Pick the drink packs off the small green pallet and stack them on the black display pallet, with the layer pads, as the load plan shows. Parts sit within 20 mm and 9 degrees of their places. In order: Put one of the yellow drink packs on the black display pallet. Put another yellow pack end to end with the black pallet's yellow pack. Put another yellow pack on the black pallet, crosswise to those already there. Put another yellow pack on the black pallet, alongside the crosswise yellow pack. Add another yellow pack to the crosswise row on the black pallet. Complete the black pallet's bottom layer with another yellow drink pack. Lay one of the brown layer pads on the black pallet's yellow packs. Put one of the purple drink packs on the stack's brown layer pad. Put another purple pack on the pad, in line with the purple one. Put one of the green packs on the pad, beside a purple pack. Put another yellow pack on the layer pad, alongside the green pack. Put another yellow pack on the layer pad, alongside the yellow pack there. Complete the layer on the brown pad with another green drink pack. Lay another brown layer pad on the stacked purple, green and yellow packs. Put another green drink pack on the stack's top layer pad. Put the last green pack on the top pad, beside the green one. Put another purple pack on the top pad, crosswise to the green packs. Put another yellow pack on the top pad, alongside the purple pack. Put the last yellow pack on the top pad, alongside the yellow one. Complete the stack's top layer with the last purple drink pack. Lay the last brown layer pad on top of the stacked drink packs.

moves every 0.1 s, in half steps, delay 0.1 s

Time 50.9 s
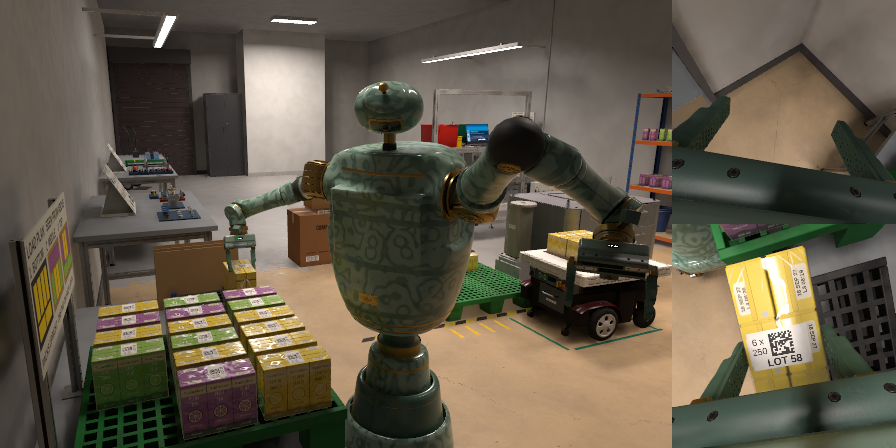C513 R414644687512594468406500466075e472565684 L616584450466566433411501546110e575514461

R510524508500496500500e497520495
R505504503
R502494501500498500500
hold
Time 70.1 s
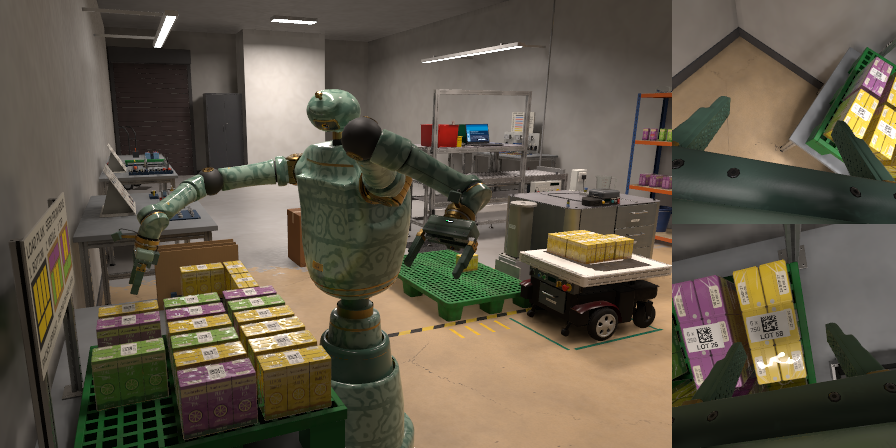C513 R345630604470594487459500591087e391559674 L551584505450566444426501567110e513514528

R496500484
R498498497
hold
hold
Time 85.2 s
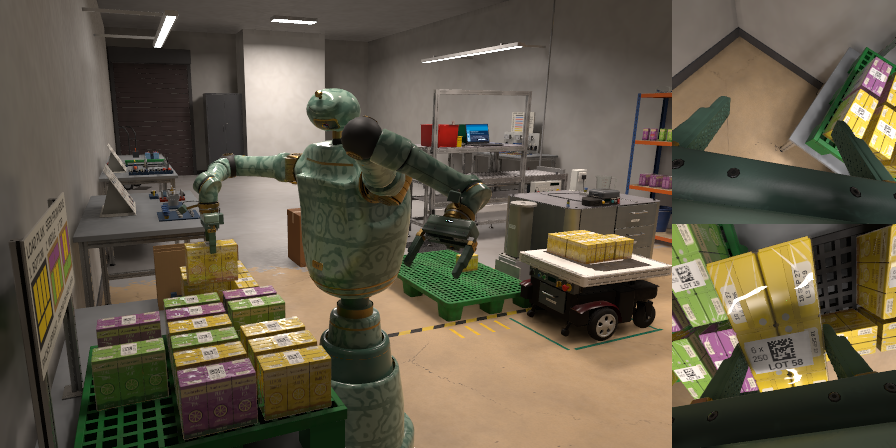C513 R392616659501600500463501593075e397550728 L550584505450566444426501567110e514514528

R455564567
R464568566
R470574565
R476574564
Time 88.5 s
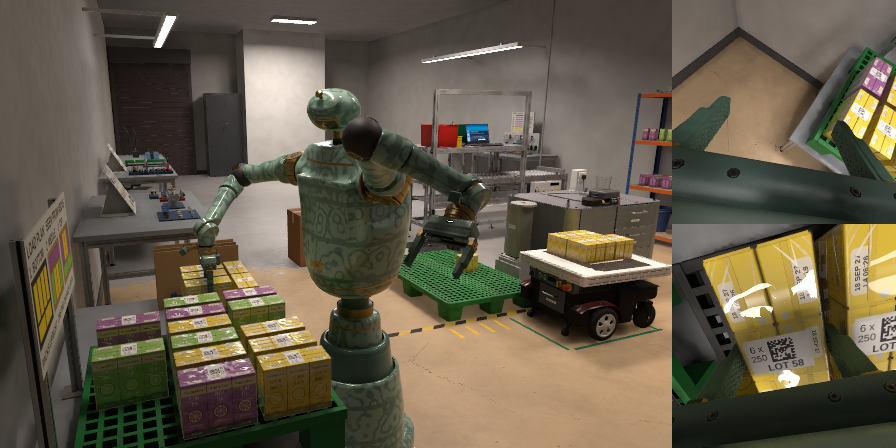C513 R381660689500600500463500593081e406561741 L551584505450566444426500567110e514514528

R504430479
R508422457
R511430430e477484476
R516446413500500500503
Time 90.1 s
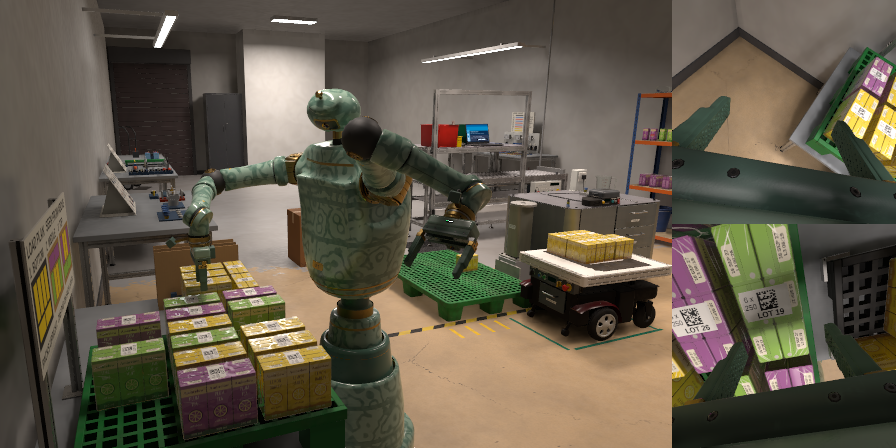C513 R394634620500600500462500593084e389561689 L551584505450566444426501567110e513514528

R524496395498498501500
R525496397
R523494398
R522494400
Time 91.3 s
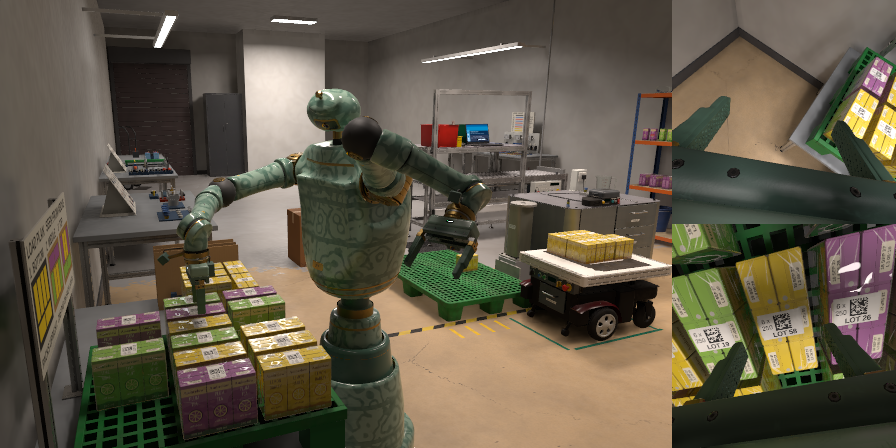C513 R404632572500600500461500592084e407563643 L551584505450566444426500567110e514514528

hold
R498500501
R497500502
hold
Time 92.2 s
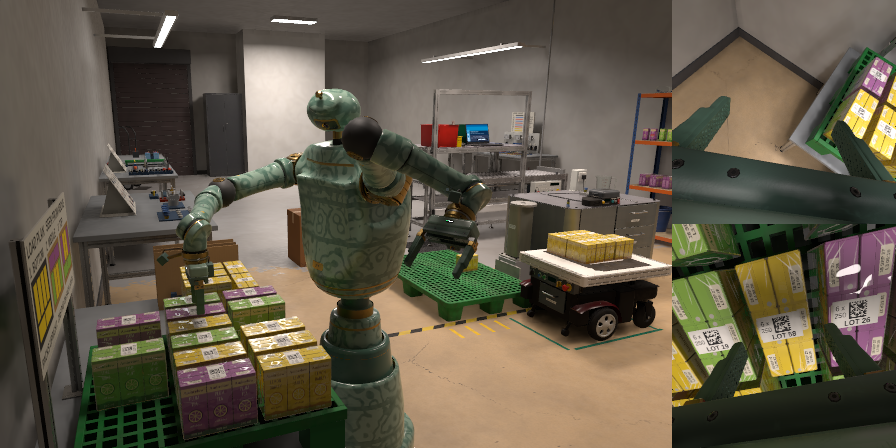C513 R403633573500600500461500592084e408564643 L551584505450566444426500567110e514514528

R502544499
R502546499
R501544502
R500534500
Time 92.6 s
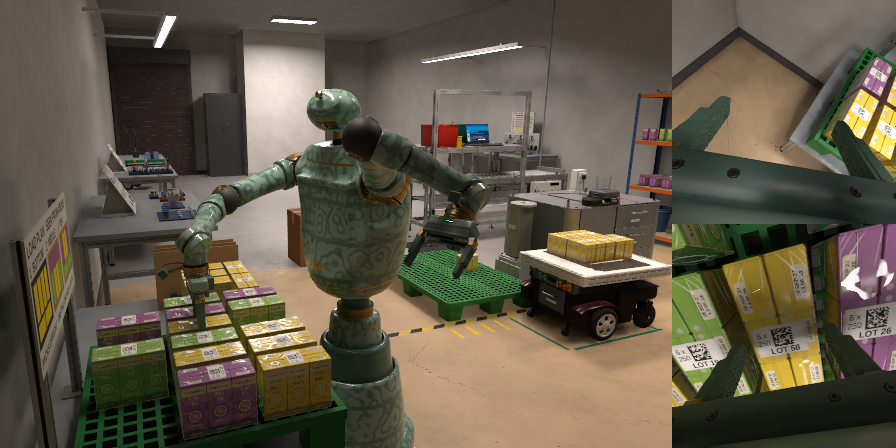C513 R404643572501600500462500593084e411569642 L551584505450566444426500567110e514514528

R501524502
R500512500
hold
hold
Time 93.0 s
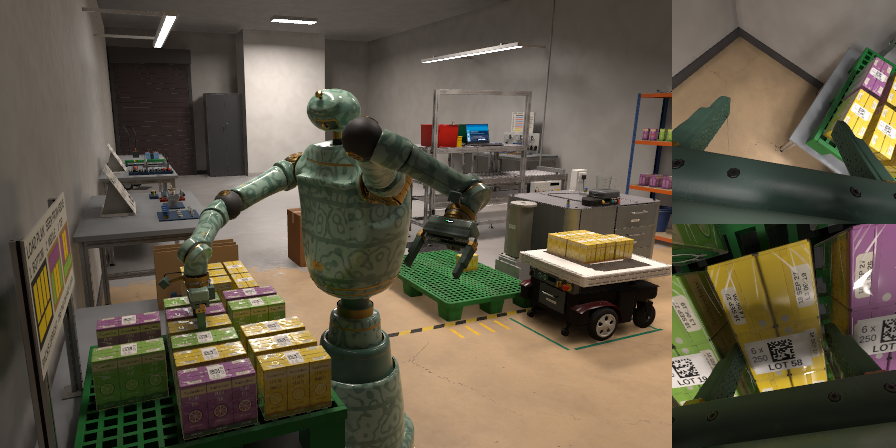C513 R404649572501600500462500593084e413572641 L551584505450566444426500567110e514514528

R501498502500500500479
hold
hold
hold
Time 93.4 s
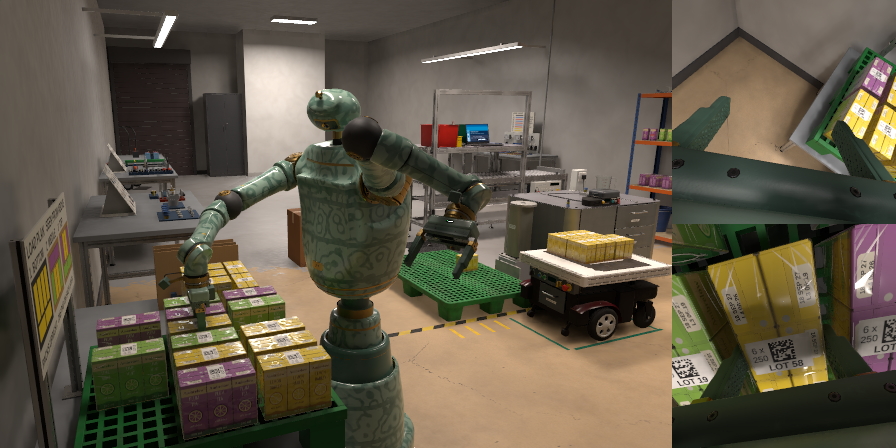C513 R404649572501600500462500593074e413573641 L551584505450566444426500567110e514514528

R501494502
R501474502
R500446500
R499408498
R502374499
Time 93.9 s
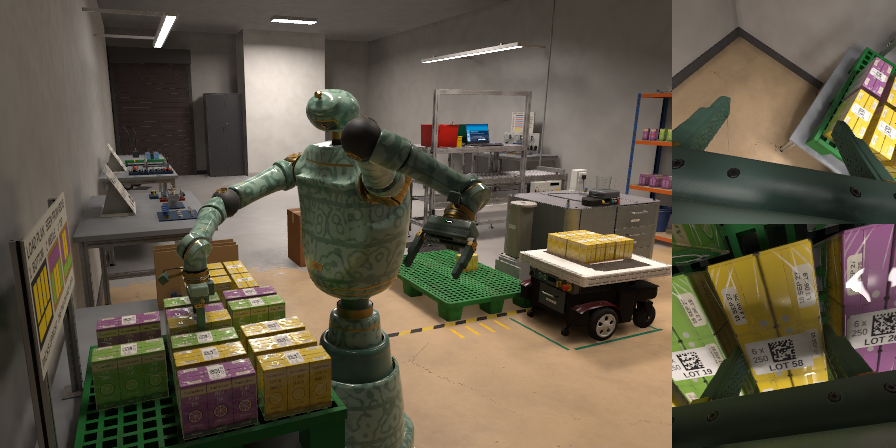C513 R404643573501600501462500593075e411570642 L550584505450566444426501567110e514514528

R502364499
R501370502498500501500
R495382519
R490390540
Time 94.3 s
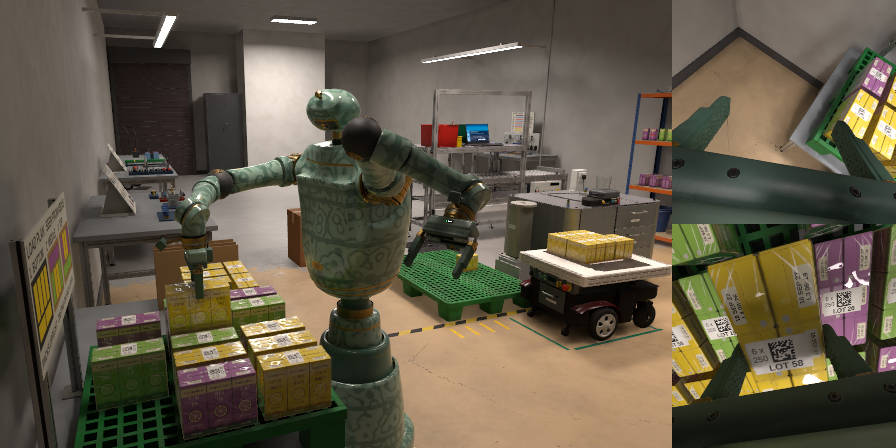C513 R404619573501600501462499593075e406556644 L551584505450566444426500567110e514514528

R482412570
R476436592
R472452605
R472458605
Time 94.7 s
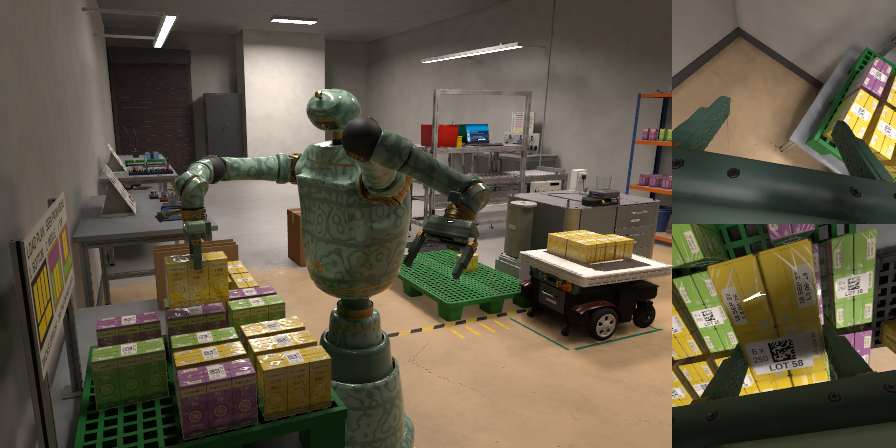C513 R399605589500600500462500592075e397546658 L551584505450566444426500567110e514514528

R473468607
R471474608
R469486609
R471494608500502500500
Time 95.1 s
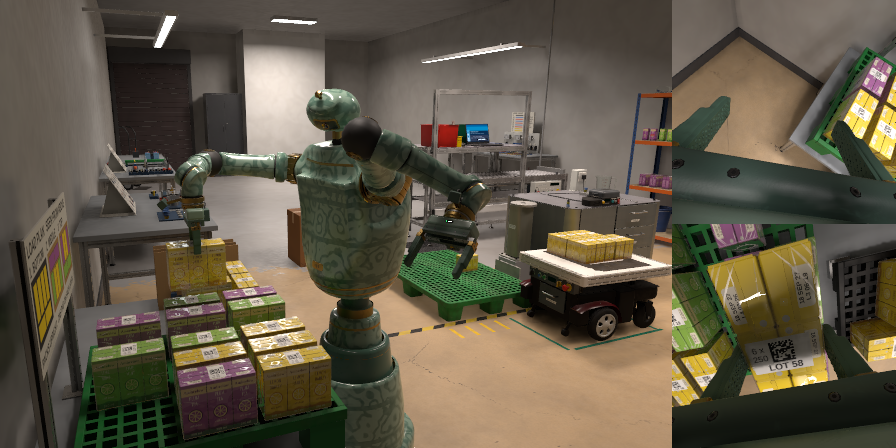C513 R393601612501600500462500592075e390543681 L551584505450566444426500567110e514514528

R475504608
R480508607
R484516607
R489524603
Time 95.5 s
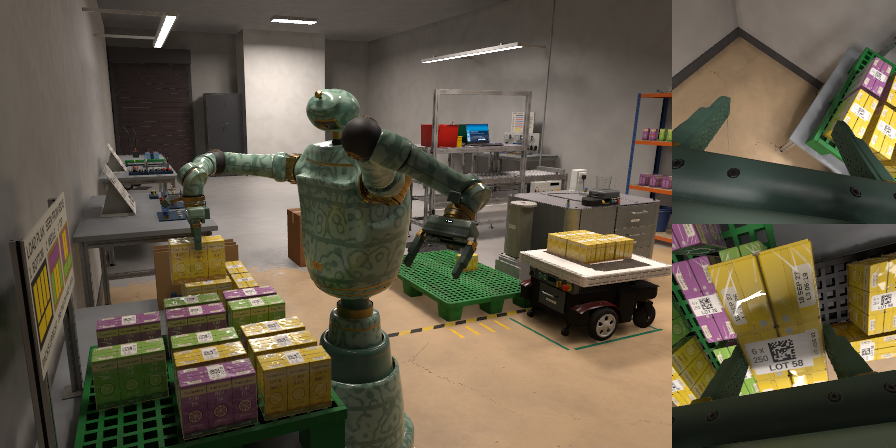C513 R388605635501600500463500593075e389544704 L550584505450566444426500567110e514514528

R493542593500502500500
R495560581
R498576565
R500582553
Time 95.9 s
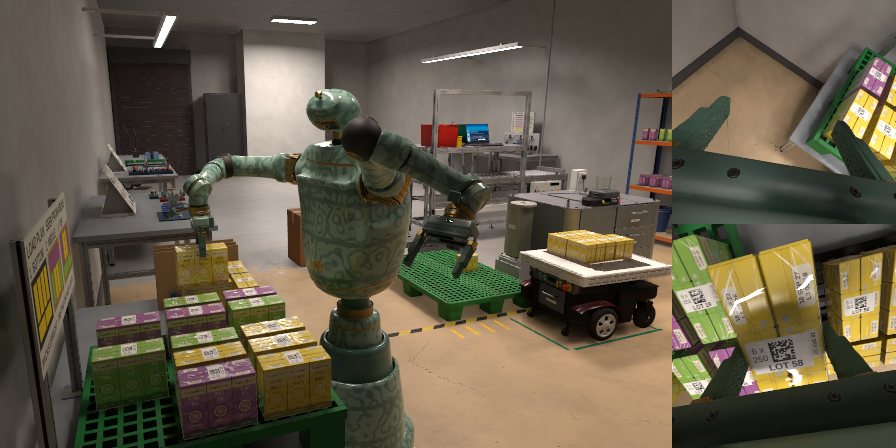C513 R386619654500600500463500593075e395550723 L551584506450566444426501567110e514514528

R504588544
R505590534
R505584525
R504568519
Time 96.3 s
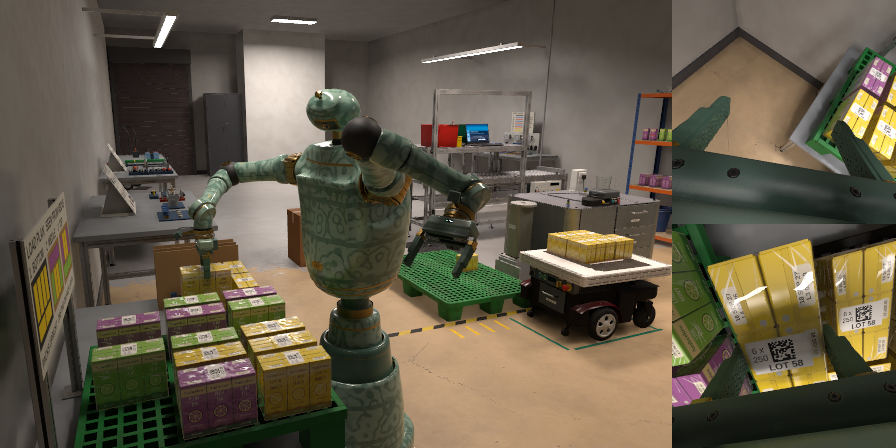C513 R386641663500600500463500593075e398558729 L551584506450566444426501567110e514514528

R504546511500500500500
R504526507
R503504501
hold
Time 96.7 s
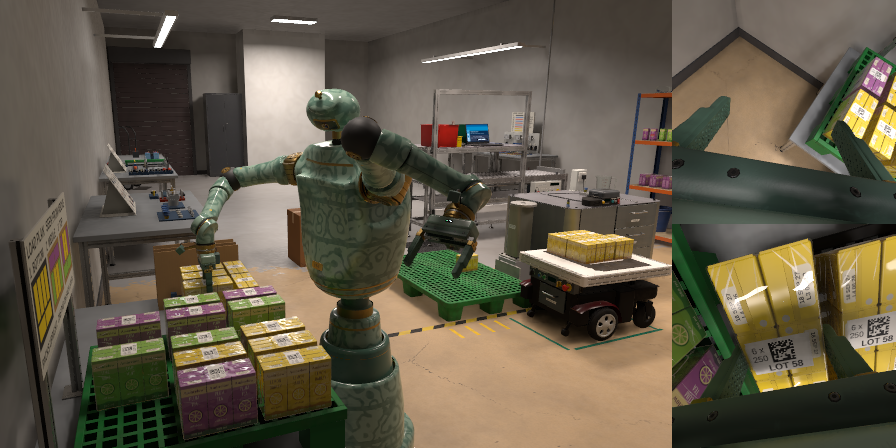C513 R386652665501600500463500593075e398563728 L550584505450566444426501567110e514514528

R502488499
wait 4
R503488498
hold
hold
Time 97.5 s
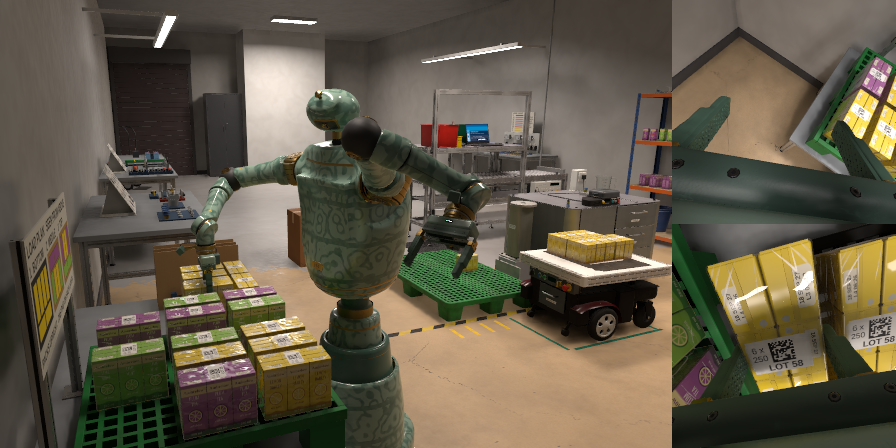C513 R387652665501600500463500593075e398563728 L550584505450566444426501567110e514514528

R503488501
hold
R506494506
R510504513
R512514518e504500507
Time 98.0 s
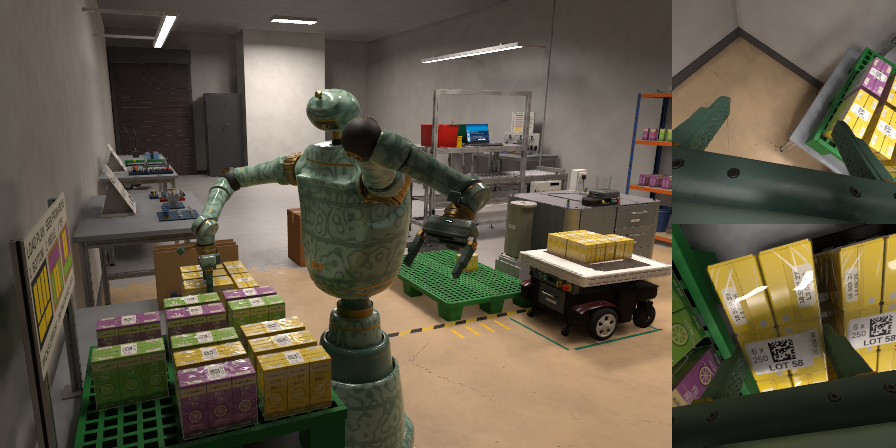C513 R387652665500600500463500593075e398563728 L550584505450566444426501567110e514514528

R511516515e503506501
R507514508e501506497
R504510503e499506494
R503512501499500503510e498502497
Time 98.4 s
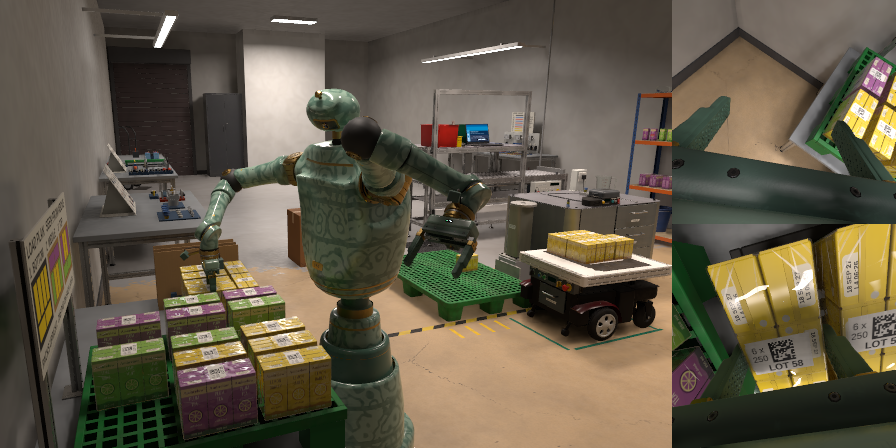C513 R389658668501600500463500593075e399565728 L550584505450566444426501567110e514514528

R504506503499500503506
hold
hold
hold
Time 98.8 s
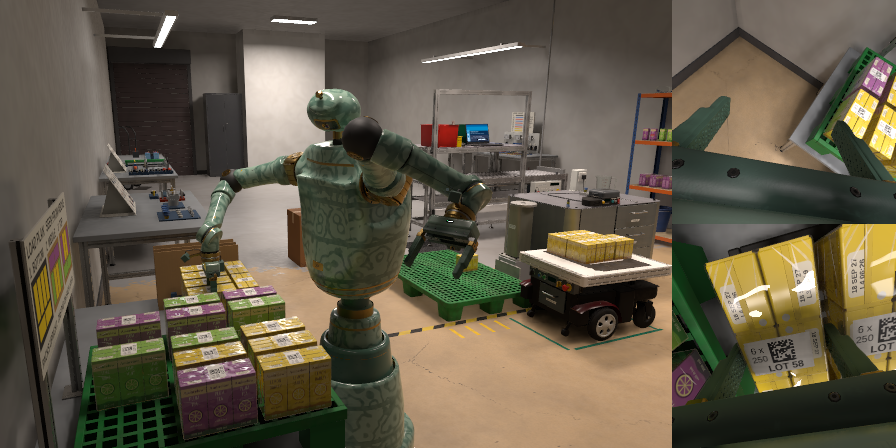C513 R389659668499600500463500593081e399565728 L551584505450566444426500567110e514514528

hold
hold
R500500500
R500488500
R500464500
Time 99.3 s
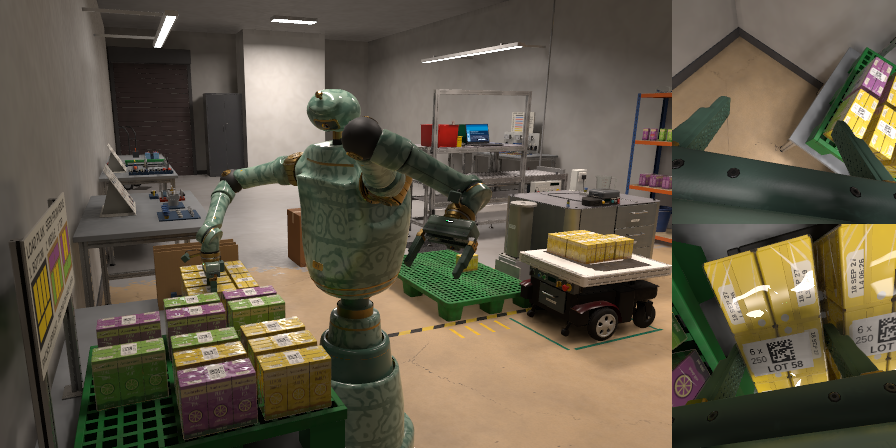C513 R389660668500600500463500593081e399565728 L551584505450566444426500567110e514514528

R497442515
R492426539
R486422565500500500490
R481432581
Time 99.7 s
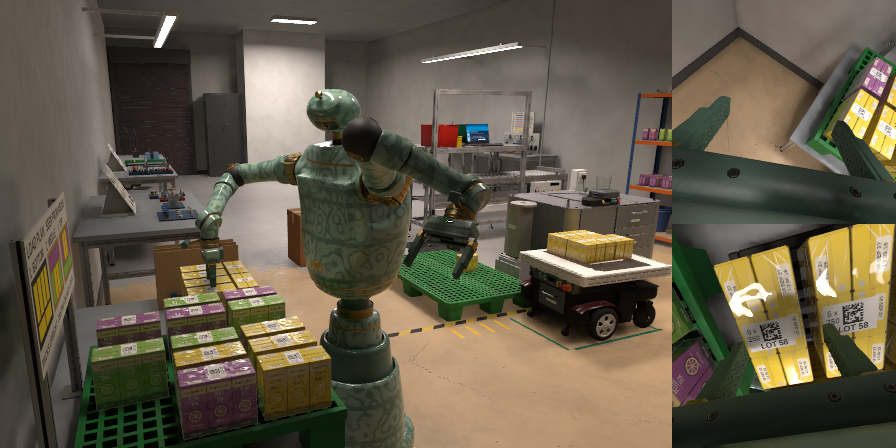C513 R388646673499600499463500593081e401560734 L551584505450566444426500567110e514514528

R478446592502500499473
R480458599
R480466603502500499486
R477472607
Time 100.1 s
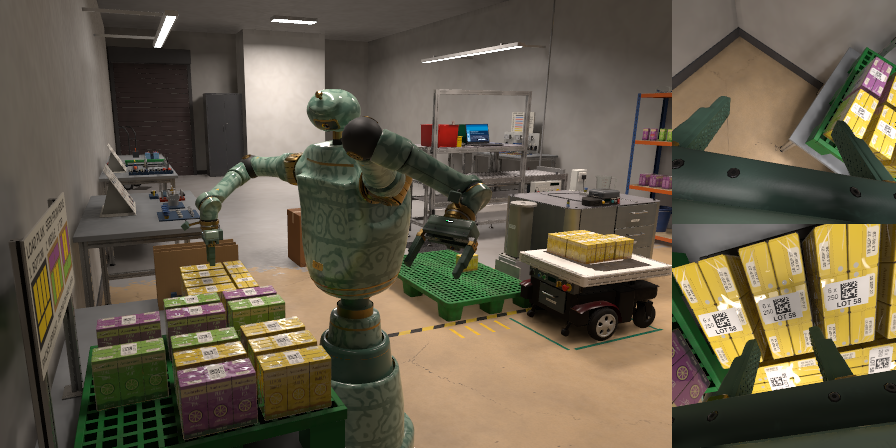C513 R384635693500600500463500593041e414553750 L551584505450566444426500567110e514514528

R479476606502500499494
R478478604
R479480606
R479480606e550494527
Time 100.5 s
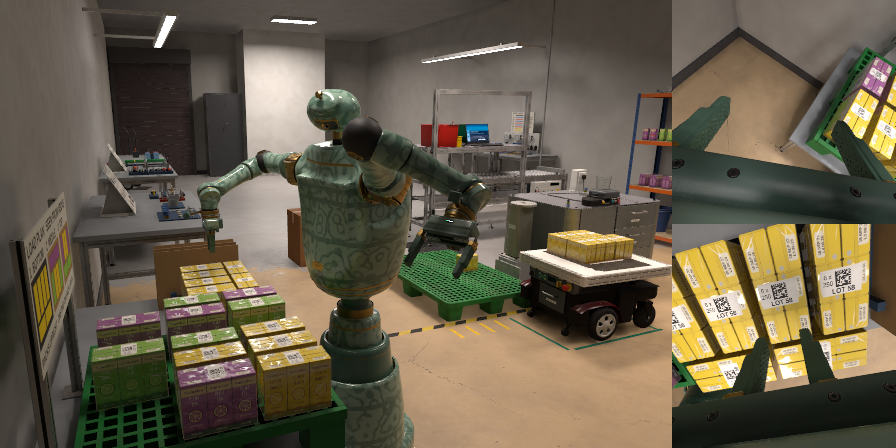C513 R379630716500600500463500593034e427549760 L551584505450566444426500567110e514514528

R482480607
R481480605
R482484599
R484486587
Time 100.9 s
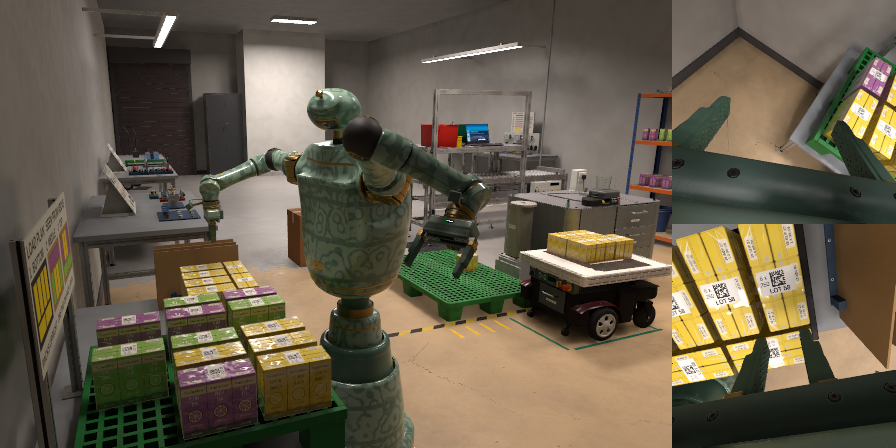C513 R375626738500600500463501593034e437548765 L551584506450566444426500567110e514514528

R489490570
R492492548e508502502
R495496528e503504501
R497498511e500502500
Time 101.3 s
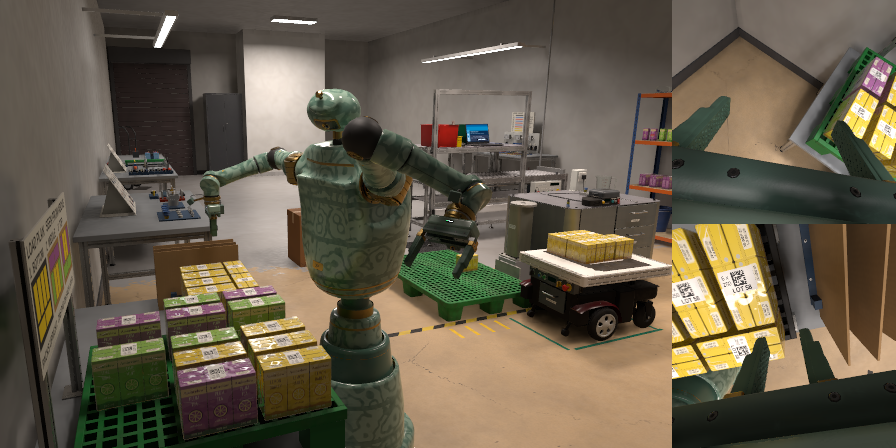C513 R373624751500600500463500593034e439547766 L551584506450566444426501567110e514514528

hold
hold
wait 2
R500500500
hold
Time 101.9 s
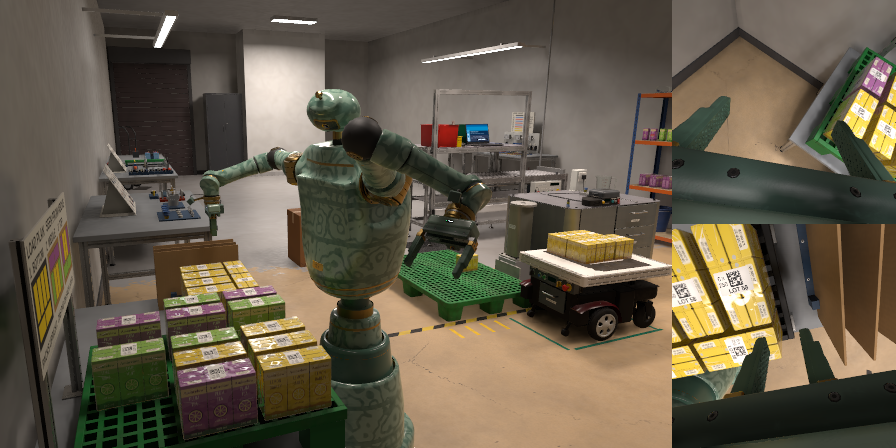C513 R372624752500600500463500593034e439547766 L551584505450566444426500567110e514514528

R500500500
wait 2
R482508512
R462520526
R440532540500502500500
R425538551
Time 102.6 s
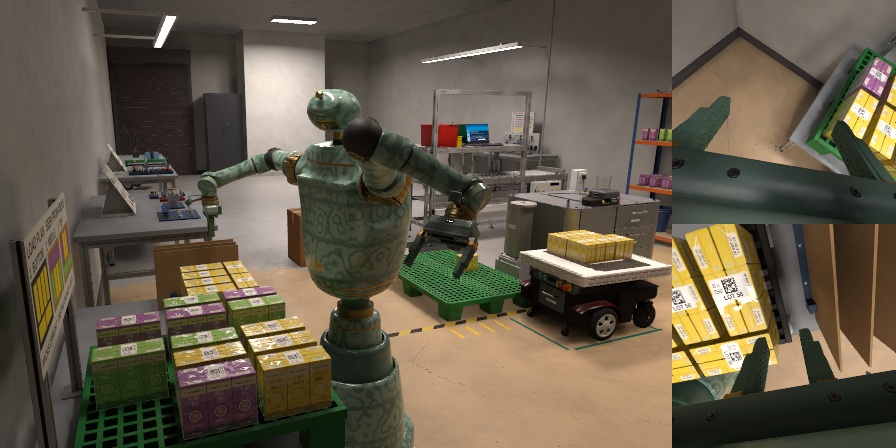C513 R369626755500600500463500593034e436548764 L551584505450566444426500567110e514514528

R425544551
R438550544
R458552531
R478554517
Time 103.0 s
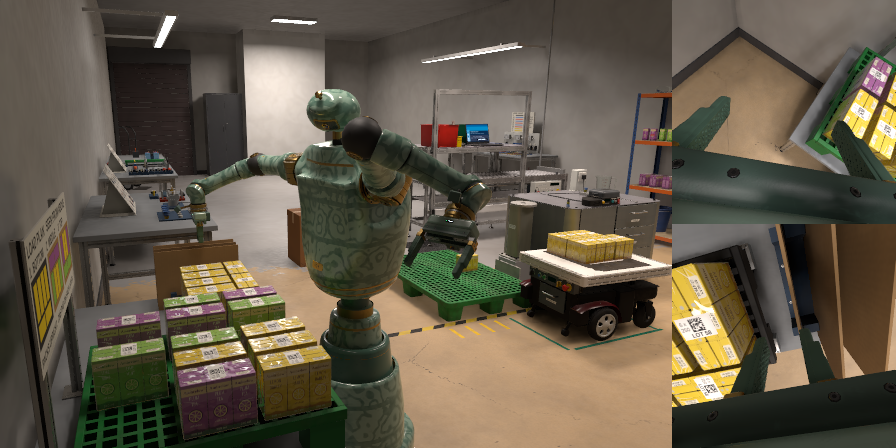C513 R354636765501600499464501593034e419552755 L551584505450566444426500567110e514514528

R492548507
R499536503
R501518502
hold
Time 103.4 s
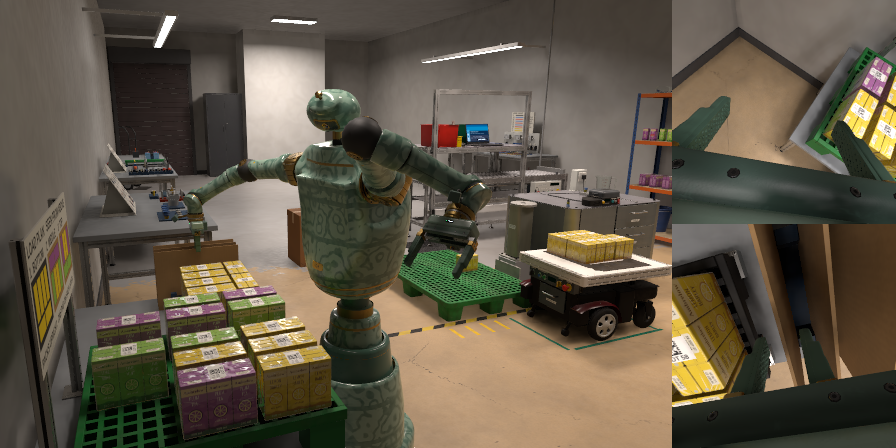C513 R351646767500600500464500593034e412557748 L551584505450566444426500567110e514514528

R500500500
R500500500500500500466
hold
hold
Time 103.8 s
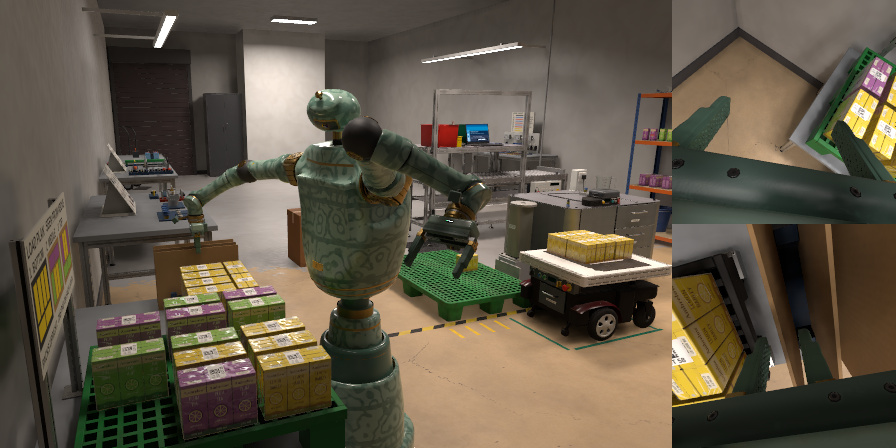C513 R351647767500600500464500593016e411558748 L551584505450566444426500567110e514514528

hold
R502494499
R502476499
R502452499
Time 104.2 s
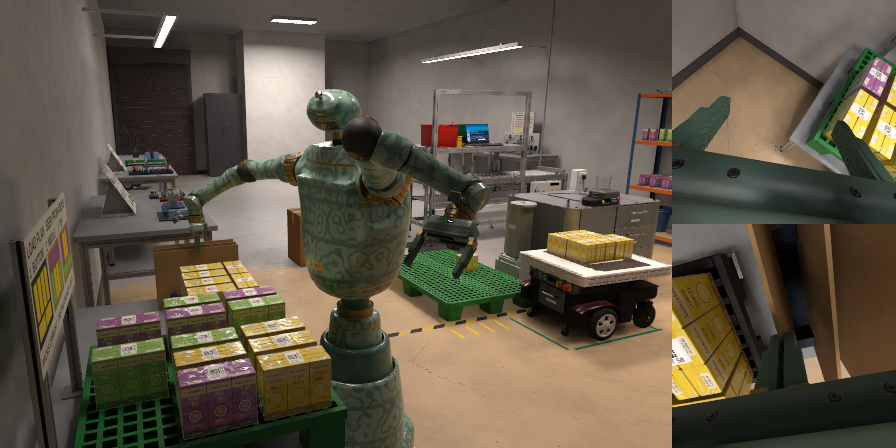C513 R351646767500600501463499593003e412558748 L551584505450566444426501567110e513514528

R502434499
R502424499
R502410499
R501398497
